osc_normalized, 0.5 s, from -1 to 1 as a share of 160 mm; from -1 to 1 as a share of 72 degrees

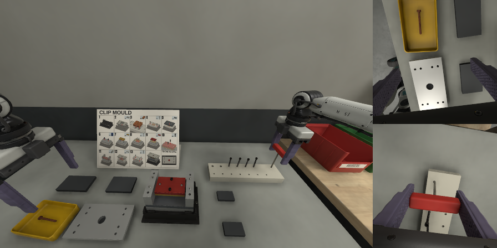R 566 -419 119, 0 0 -100, -100 3 0, 75. L 396 399 175, 0 0 -100, 100 -3 0, 128. Base. Camera 160 -1 526, 86 -1 -51, -1 -100 0

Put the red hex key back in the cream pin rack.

[0.002, 0.003, -0.033, 0.000, 0.000, 0.000, -0.02, 0.000, 0.000, 0.000, 0.000, 0.000, 0.000, -1.00, 0.000, 0.000, 0.000]
